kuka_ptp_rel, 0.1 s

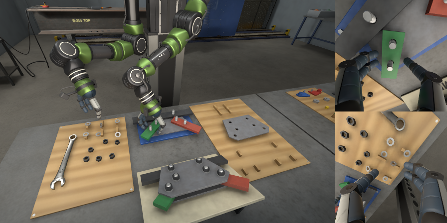R joints 51 -6 108 40 -97 101, 354 -451 107, 0 0 -100, -82 -57 0, 55, tips 0 -37 146, 12 35 146, -12 35 146. L joints -58 38 34 -39 -84 -69, 440 -222 35, 0 0 -100, 71 70 0, 55, tips 0 37 146, 12 -35 147, -12 -35 147. Torso joints 783. Base. Camera 927 -317 537, -73 25 -63, 29 96 4

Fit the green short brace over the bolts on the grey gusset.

R: PTP_REL {A1 -2.10, A2 -1.52, A3 1.14, A4 1.37, A5 1.35, A6 0.69}
R: GRIP(55.4)
L: PTP_REL {A1 0.04, A2 -2.81, A3 7.96, A4 -0.19, A5 -3.15, A6 -2.55}
L: GRIP(55.1)
